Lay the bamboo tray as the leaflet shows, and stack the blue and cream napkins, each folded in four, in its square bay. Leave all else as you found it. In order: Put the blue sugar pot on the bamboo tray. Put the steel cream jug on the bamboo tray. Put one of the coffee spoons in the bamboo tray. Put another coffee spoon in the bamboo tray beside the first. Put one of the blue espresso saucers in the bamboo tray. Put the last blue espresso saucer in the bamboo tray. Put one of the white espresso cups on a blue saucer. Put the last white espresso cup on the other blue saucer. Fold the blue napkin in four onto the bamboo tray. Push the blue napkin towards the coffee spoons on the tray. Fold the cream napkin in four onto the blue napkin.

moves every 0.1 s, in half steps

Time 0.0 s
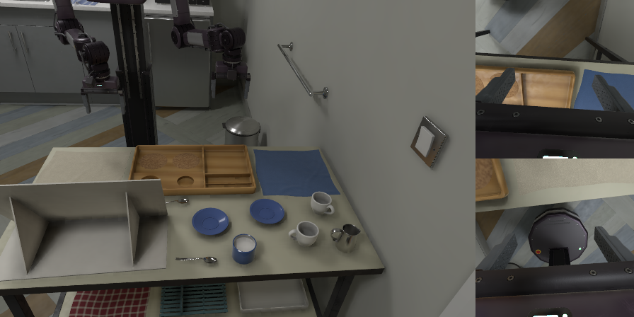C535 R391651524500600500400499491110e338603598 L501637545500600500600500509110e449604616

R498498501 L497498503
R499498496497500500500
R499496486
R499492470492500499500
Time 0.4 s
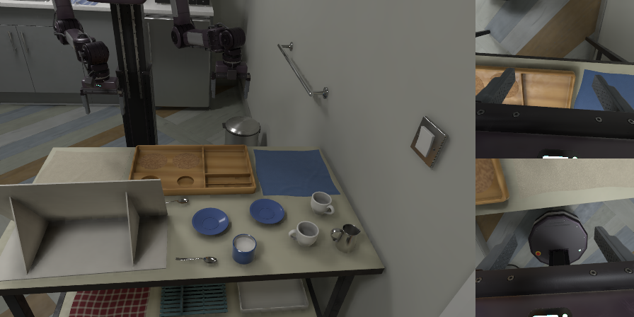C535 R391651522500600498400499491110e338603597 L501637545500600500600500509110e449604616

R502486455487500497500 L498498501
R502484442485500497500
R503484431480500498500
R504484425479500499500
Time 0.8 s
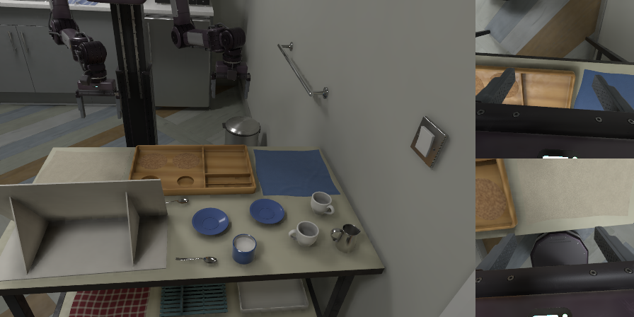C535 R392648507501599485400499491110e338601590 L501637545499600500600500509110e449604616

R502482423480500498500
R502480423479500496500
R504480425479500496500
R503480428479500496500
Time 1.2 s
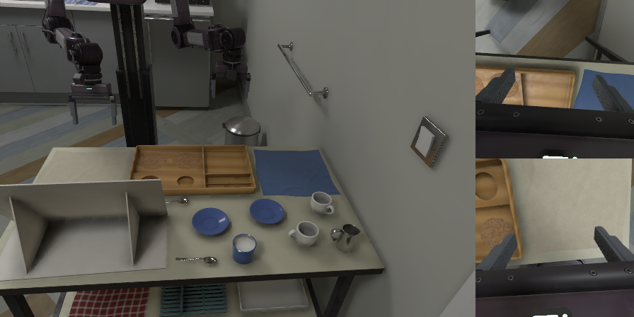C535 R393644490503595470400500491110e337597580 L501637544500600500600500509110e449604616

R502480429477500498500
R502480429479500499500
R503480428480500498500
R503480428479500496500
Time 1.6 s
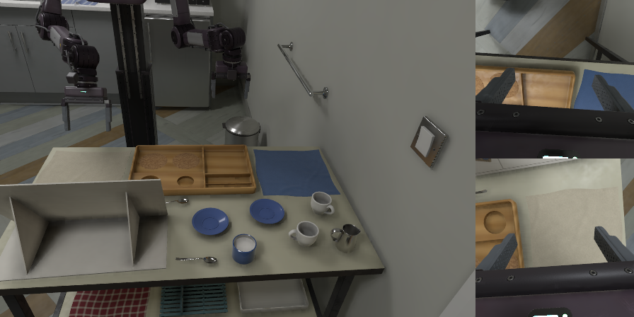C535 R394640473504589455400500491110e337592571 L501637545500600500600500509110e449604616

R503478428479500496500
R502478429479500496500
R502478432480500498500
R502482439482500499500
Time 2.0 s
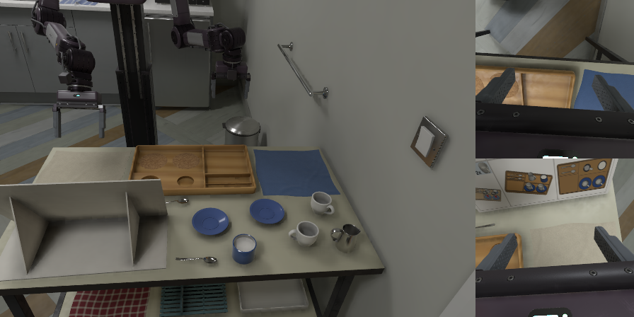C535 R395636457505582442400500491110e338586563 L501637545500600500600500509110e449604616

R504484448483498498500
R501486463487498497500
R500490477492500499500
R500494490
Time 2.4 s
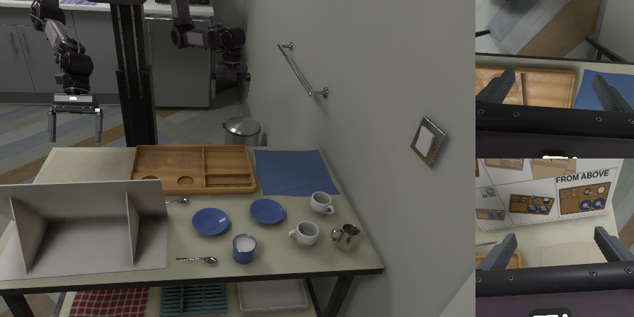C535 R396634448506577436400499491110e341581559 L501637544500600500600500509110e449604616

R497496500
hold
hold
R498498504
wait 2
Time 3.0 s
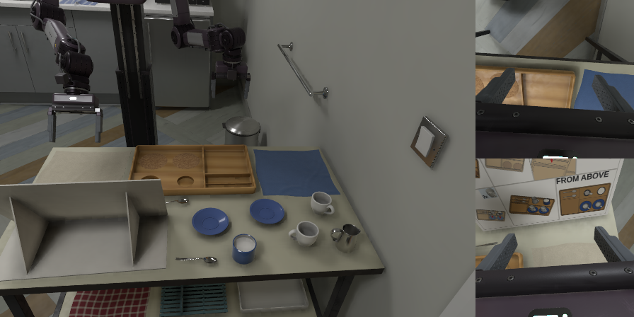C535 R396633448506577436400499491110e341581559 L501637545499600500600501509110e449604616

R497496505
hold
hold
hold
hold
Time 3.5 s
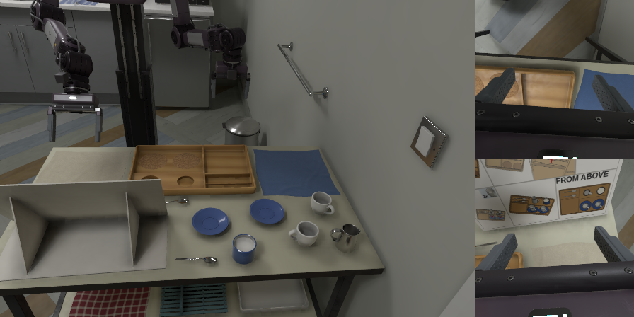C535 R396633449506577436400499491110e341581559 L501637545499600500600500509110e449604616

Re493488488
Re485482481
Re485480481
R495498504e489482483
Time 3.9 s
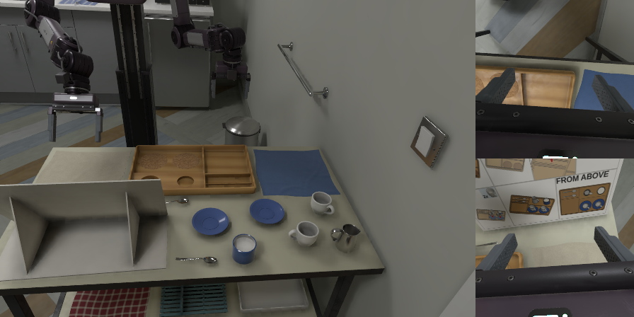C535 R396633449505576436400499491110e338579556 L501637545499600500600500509110e449604616

R497498505e496486488 L496498498497498500500
R499498508502498499500 L495498494496496498500
R502496512503496500500 L495496484492494496500
R503496516504496502500 L493496475487490497500
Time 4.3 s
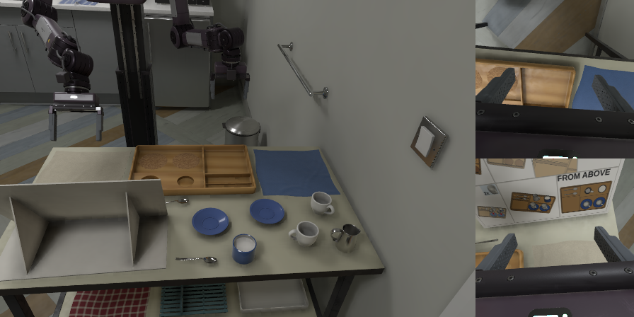C535 R396633450506577437401499489110e336578555 L500637542501600495599500513110e448604616

R504494520507494502500 L488494469485488497500
R504496525508492501500 L487494464482486494500
R505496529508492501500 L485494459479482494500
R505496532508492504500 L485494456477480493500
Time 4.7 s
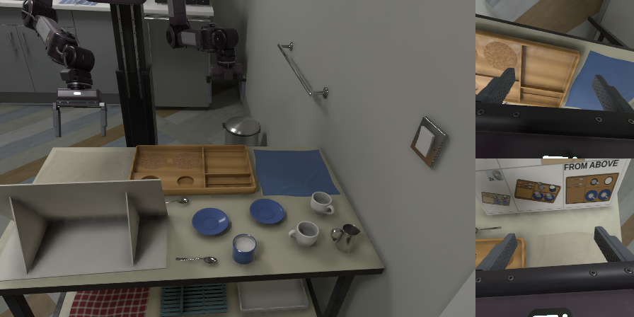C535 R398633455508581442401499484110e335580556 L498636534505599484597499524110e444604615

R507494531508492504500 L485492453477480493500
R507496531510492502500 L485492453477480493500
R507496531510492502500 L482492455479480494500
R507496531510492502500 L483490463483478495500
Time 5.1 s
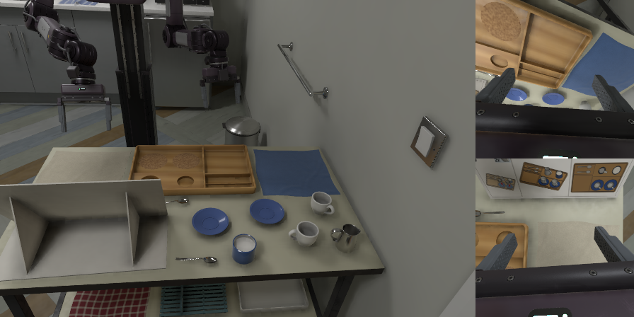C535 R400632462510585449403498477110e335582558 L494635522515594468591500541110e440605615

R507496531511492504500 L483490470490476498500
R508494532510492502500 L483492475494472499500
R510494531510492502500 L481492479498470501500
R507496531510492502500 L477492485503470503500
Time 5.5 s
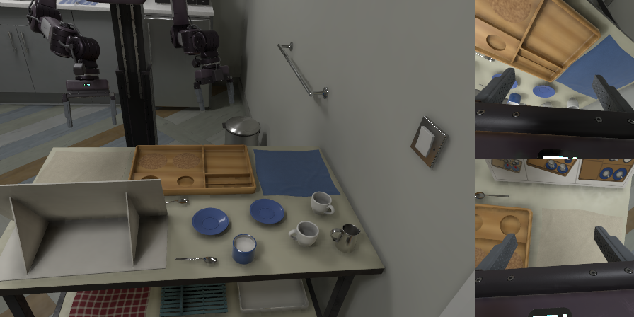C535 R402631468511589456404497471110e337583560 L491633516522593469580501560110e448604615

R507496531510490502500 L477490485504470505500
R507496531508490504500 L477490485504470505500
R505494529508492504500 L479488486505470503500
R503494529510492502500 L479488486505470503500
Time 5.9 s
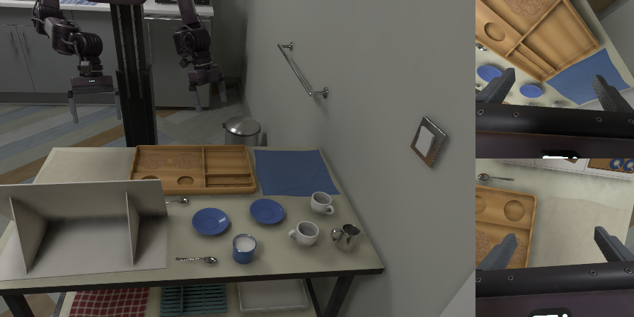C535 R404631474511592462407497465110e340584562 L487632513525594477566501576110e460601610

R505494532510492502500 L477488485505472506500
R505494532511492504500 L476486486505472509500
R505494532511492504500 L472484487506474513500
R505494532510492502500e516494497 L469484487508478517500
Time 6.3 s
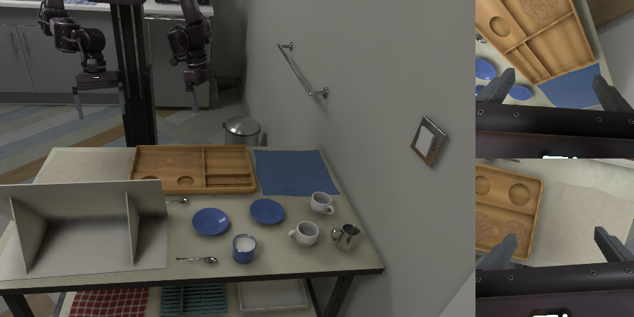C535 R406630481511595471409498458110e344585564 L481629509521597488545501589110e465597601

R505494529508492501500 L464484488508482519500
R504494527508492504500 L464484488508482519500
R505496529508492504500 L468484490508484519500
R506496526507494502500 L472486491507486518500
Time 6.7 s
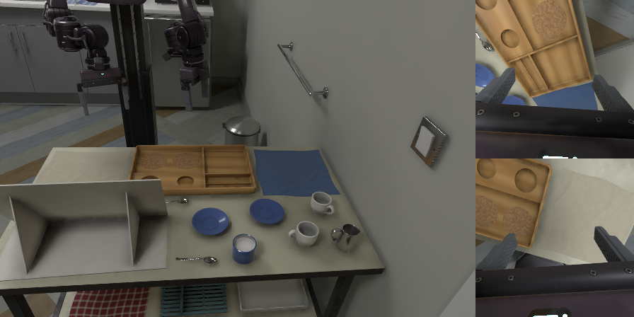C535 R407629487511597478412499452110e348585565 L474626506508600496533501594110e463594592

R504496520507494502500 L477488493504488515500
R503494516 L481488495504490512500
R500496513503498500500 L486490496503492507500
R499498508503498500500 L490494498501496504500
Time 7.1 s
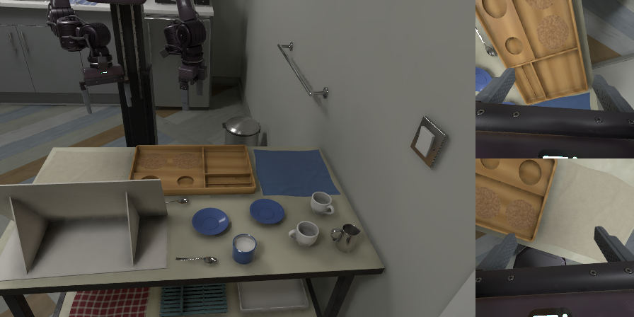C535 R408628489510598481413499450110e350586567 L471624504501600499526501596110e461593587

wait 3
L497498503
hold
R494498502 L494496505
hold
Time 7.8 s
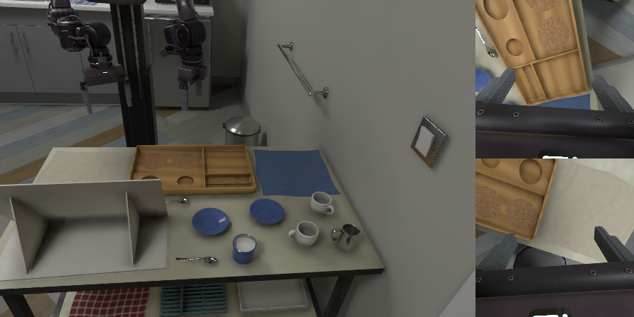C535 R408628490510598482414500450110e351585567 L470624504500600499526501597110e461593587

hold
hold
Re497486484
Re496480475
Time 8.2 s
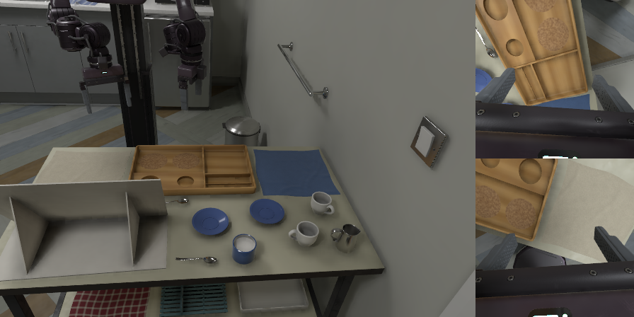C535 R408628490510598482414500450110e350585566 L470624504500600499526501597110e461593587

Re495478471
Re495476471
Re492474471
hold
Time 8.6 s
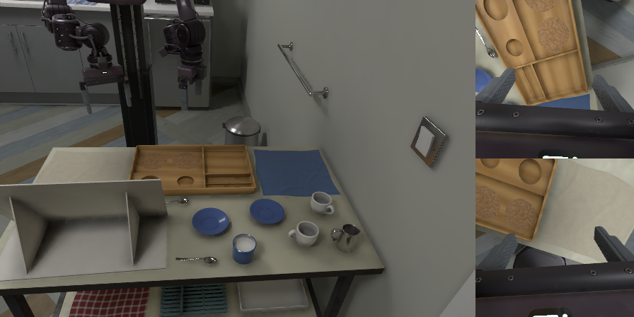C535 R408628489510598481414500450110e349581561 L470624504500600499526501597110e461593587

hold
hold
hold
B502502500
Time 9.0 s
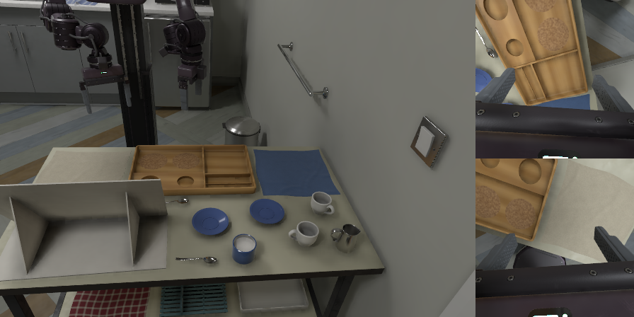C535 R408628490510598482414500450110e349580561 L470624504500600499526501597110e461593587

B507507500
B512513500
B517518500
B522523500
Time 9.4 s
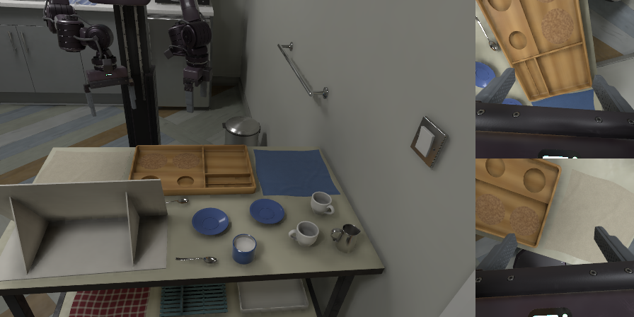C535 R414628484511598482414500450110e354580556 L477624499500600499526501597110e466593583

B527527500
B531531500
B534535499
R500498503 B537539499
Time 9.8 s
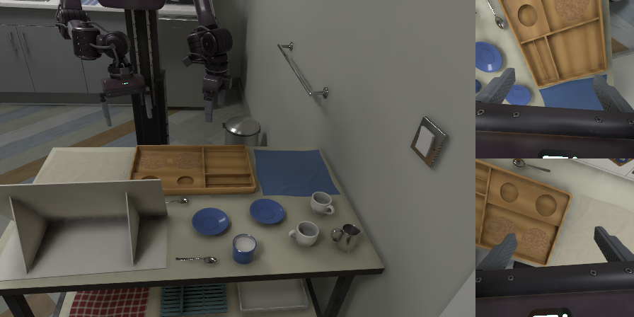C535 R430628471510598482414500450110e369580544 L493624486500600499526501597110e481593570

B540542500
B543544500
B545546500
B546547500
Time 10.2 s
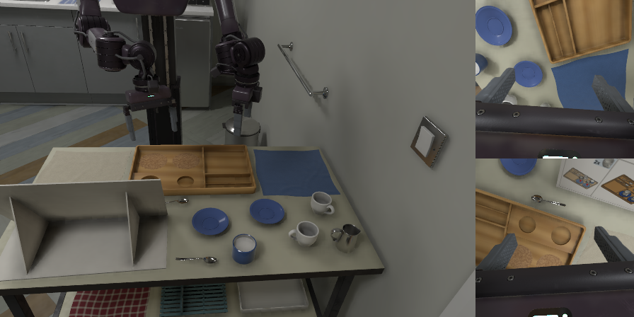C535 R450628456511598482414500450110e391580527 L512624471500600499526501597110e502593553

B546547499
B546548499
B546548500
B545546500
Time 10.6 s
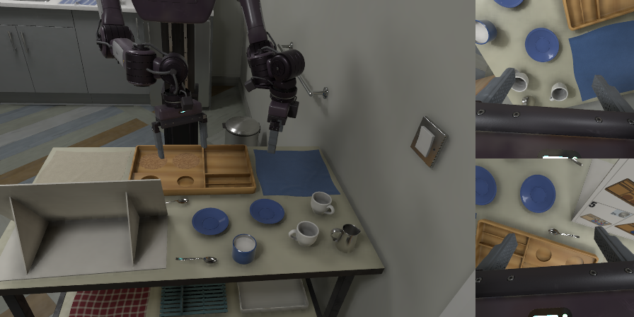C535 R476628435510598482413500450110e414580508 L538624449500600499526501596110e526593535

B543544500
B541542500
B538539499
B534535499
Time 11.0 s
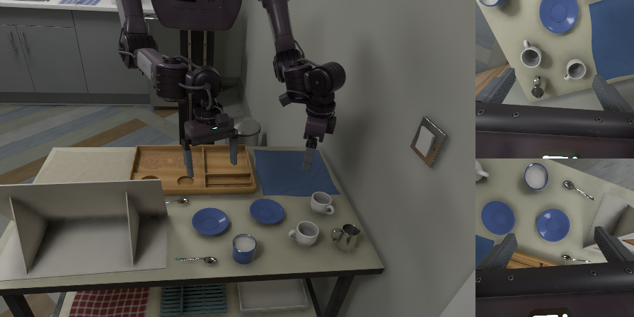C535 R495629418510598482413500450110e434580492 L558624433500600499526501596110e546593518

B531532500
B527528500
B522523500
B517518500
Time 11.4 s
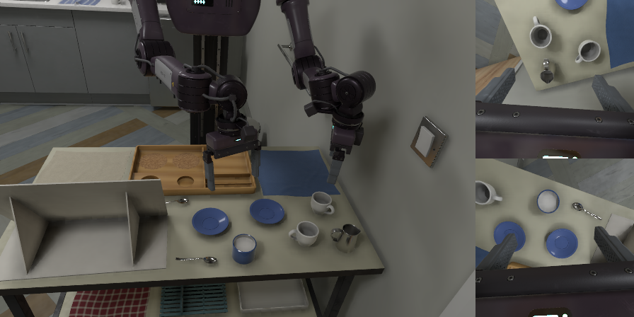C535 R507629409510598482413500450110e448581481 L569624424500600499526501596110e560593507

B513513500
B508508500
hold
hold
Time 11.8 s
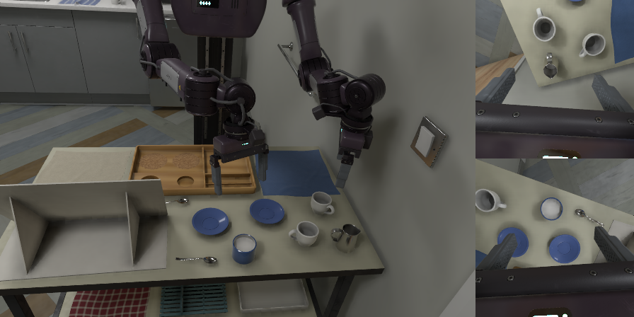C535 R511628406510598482413500450110e452581478 L573624420500600499526501596110e564593504

hold
R497502503 L497502503
R500514500e499508493 L500516500e495512491
R500528500e501526494 L500530500e497530493
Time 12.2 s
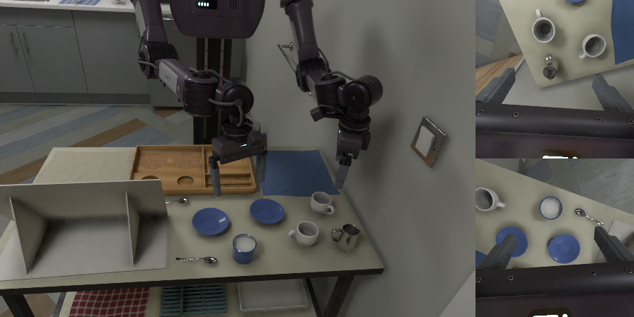C535 R511631406510598482413500450110e452582477 L573627421500600499526501596110e564594504

R498540501e499536496 L498540501e495540494
R497548503e493538495 L497548503e492540496
R497548505e493536495 L498546504e493538495
R497540505e498534494 L498538504e495536494
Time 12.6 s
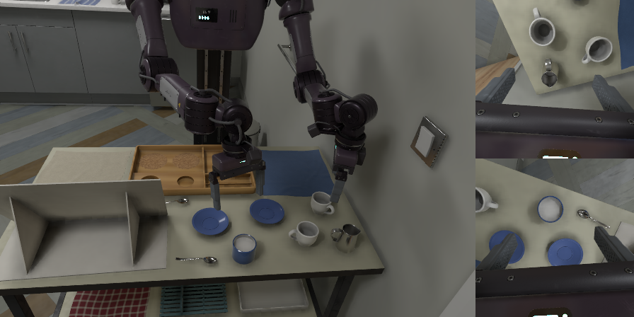C535 R511642406510598482413500450110e451591477 L573637421500600499526501596110e563603504

R497534503e501534494 L497534503e497536493
R497534503e501534494 L498536501e497536493
R498534504e501534494 L498536501e497536493
R498534504e501534494 L498536501e498536494
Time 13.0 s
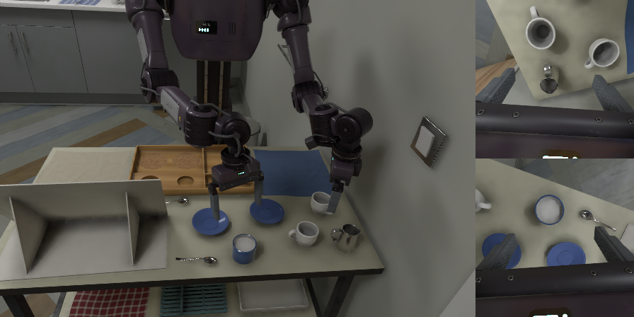C535 R511650406510598482413500450110e451600477 L573646420500600499526501596110e563612504

R497536503e501534494 L497536503e498538494
R497534503e501536494 L498532504e499538493
R497524503e505534496 L498524504e502534493
R498510504e505516496 L498510501e501518492
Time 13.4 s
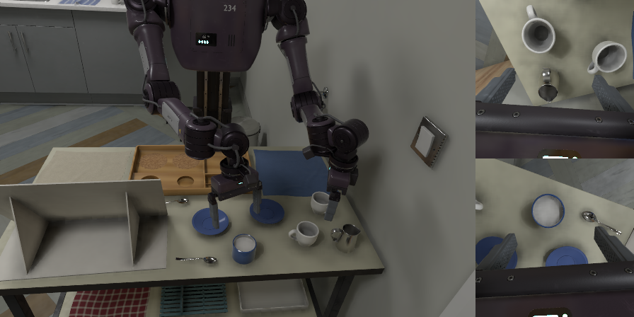C535 R511657406510598482413500450110e452608477 L573653421500600499526501596110e564621504

hold
hold
hold
R497500503
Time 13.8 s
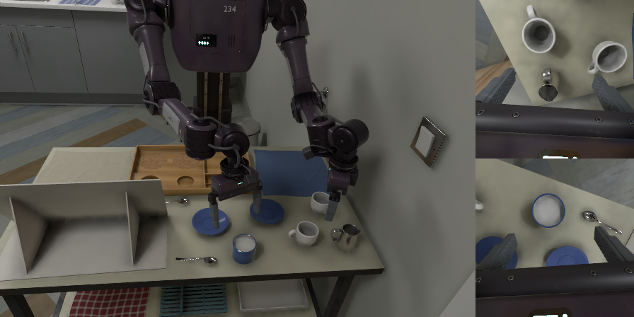C535 R511657406510598482413500450110e452609477 L573652421500600499526501596110e564621503

R498500501500500500497
R502506499
R506514498500500500494
R508524494
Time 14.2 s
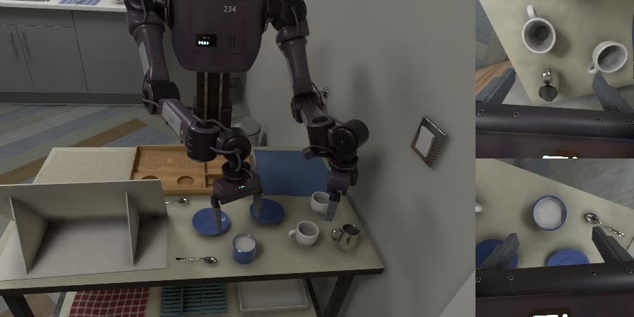C535 R512660405510598482413500450104e452608476 L573653420500600499526501596110e564621503

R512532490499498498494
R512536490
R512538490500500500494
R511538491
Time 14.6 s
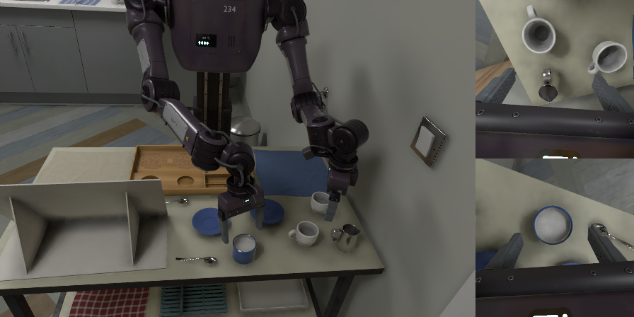C535 R515667402510598482414500449092e452605474 L573653420500600499526501596110e564621503

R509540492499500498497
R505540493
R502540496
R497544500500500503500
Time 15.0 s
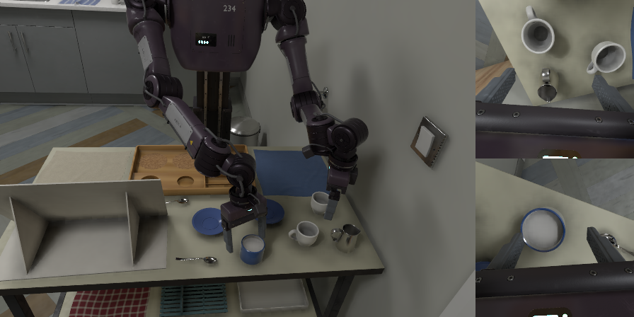C535 R518673400513597482414502448090e454602472 L573652421500600499526501596110e564621503

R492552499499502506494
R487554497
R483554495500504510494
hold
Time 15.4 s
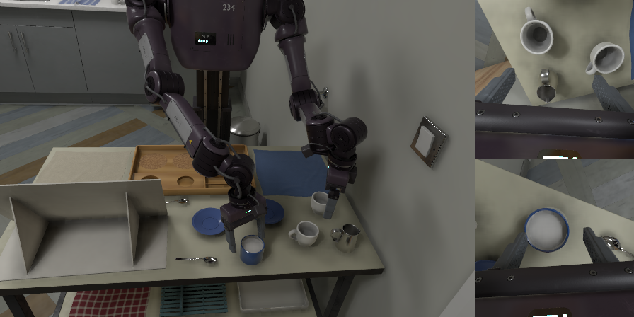C535 R519674400517597483416505447079e455600471 L573652422500600499526501596110e563621503

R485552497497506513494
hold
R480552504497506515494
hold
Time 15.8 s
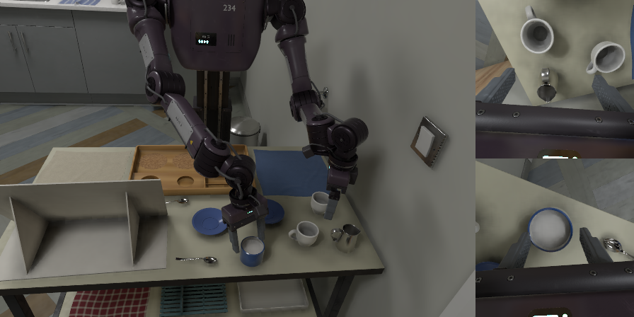C535 R520674400517597483416506447069e456600471 L573652421500600499526501596110e564621503

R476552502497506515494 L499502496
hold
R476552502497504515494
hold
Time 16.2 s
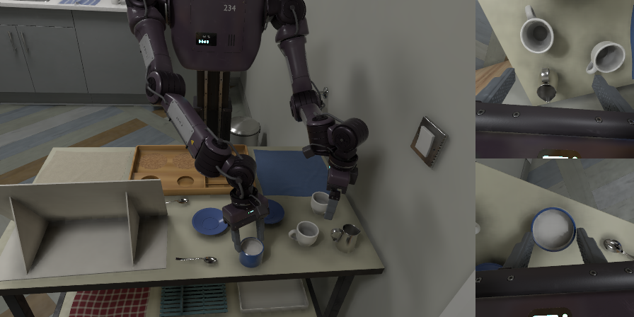C535 R520673400517597482415505447060e456600471 L573652421500600499526501596110e564621503

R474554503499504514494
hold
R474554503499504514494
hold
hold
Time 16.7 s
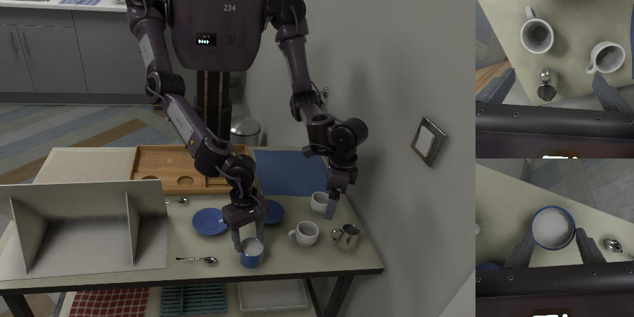C535 R520673400517597482415505448059e455600471 L573652421500600499526501596110e564621503

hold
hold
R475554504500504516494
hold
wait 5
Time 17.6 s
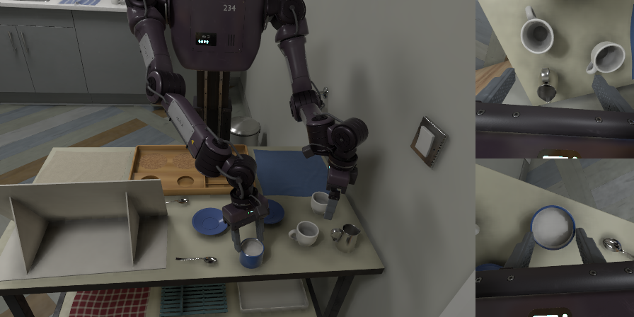C535 R520673400516597482415505448058e456600471 L573652421500600499526501596110e564621503

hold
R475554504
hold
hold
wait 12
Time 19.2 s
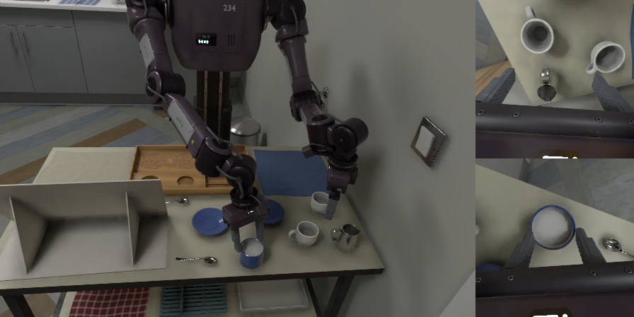C535 R520673399516597482415505448058e456600471 L573652421500600499526501596110e564621503

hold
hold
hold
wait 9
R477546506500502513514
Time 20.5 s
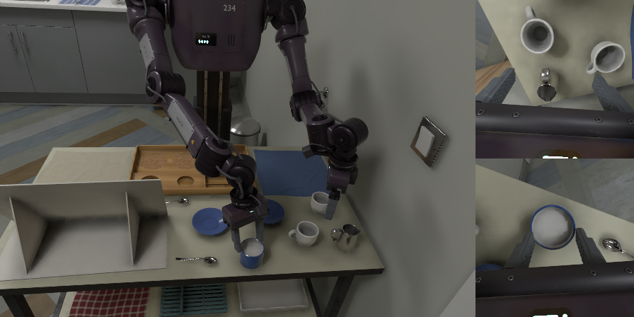C535 R520673399516597482415505448058e456600471 L573652421500600499526501596110e564621503

R477538506
R477528506
R477516506
R481504508498500510503
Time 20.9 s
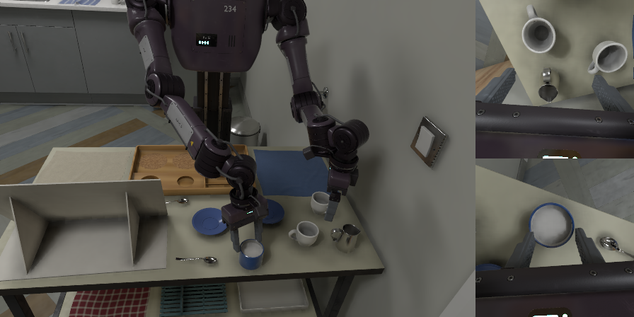C535 R518673399514598483414503449064e455601471 L573653420500600499526501596110e564621503

R488492507498500507513
R496482508
R500474510498500504538
R499476508
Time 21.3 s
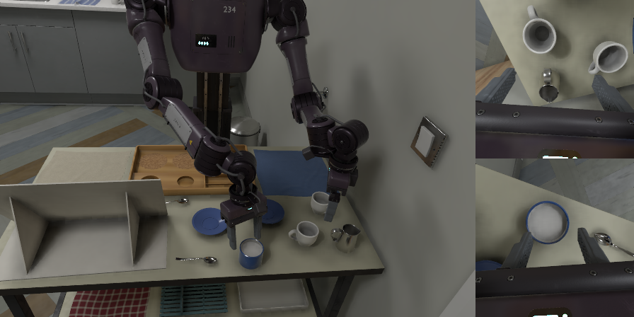C535 R517671399511598482414501449064e454602472 L573653420500600499527501596110e564622503

R498480504
R496484501
R496488501
R497492503
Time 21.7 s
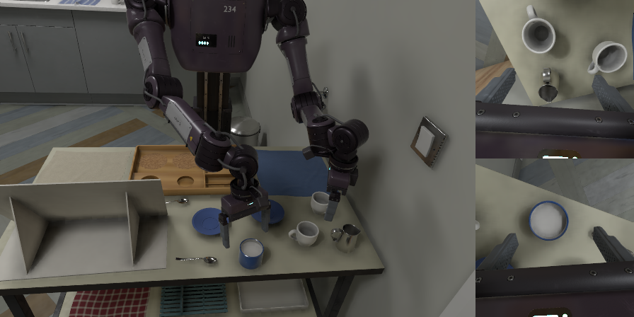C535 R517667400510598482414500449110e454602472 L573653420500600499526501596110e564621503

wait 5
R498500504
hold
R498500504
hold
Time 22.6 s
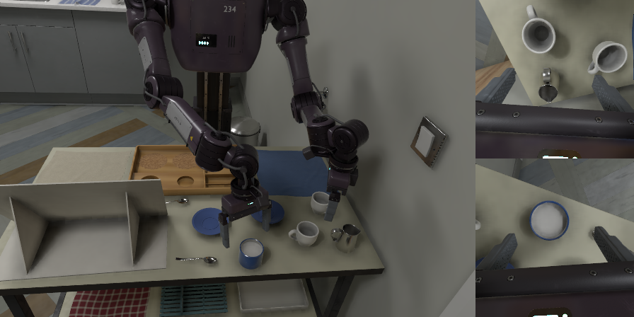C535 R518667400510598482414500449110e454602472 L573653420500600499526501596110e564621503

hold
hold
R498502501497500500500
R500504500496500498500
R502506499495500497500
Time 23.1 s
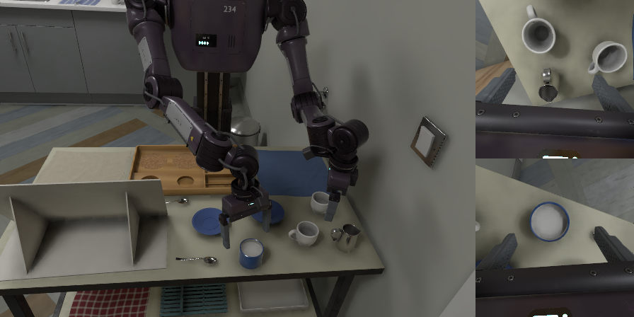C535 R518667399510598481414499449110e454602472 L573653420500600499526501596110e564621503

R503506497495500497500
R504508499495500497500
R504506499495500497500
R503506500495500497500
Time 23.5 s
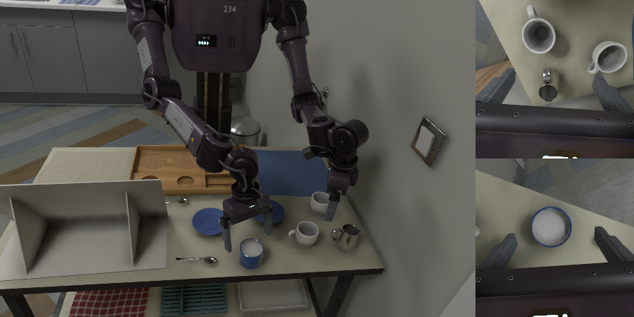C535 R519669398513596477414499449110e452604473 L573653420500600499526501596110e564621503

R503506500495500497500
R502506499495500497500
R503506497
R502508499497500497500
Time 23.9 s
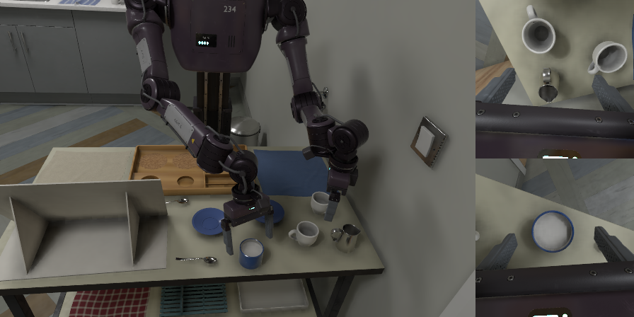C535 R521671397515595473414499449110e452605473 L573653421500600499526501596110e564621503

R502508499496500498500
R500508500496500498500
R502506499
R500508500499500498500
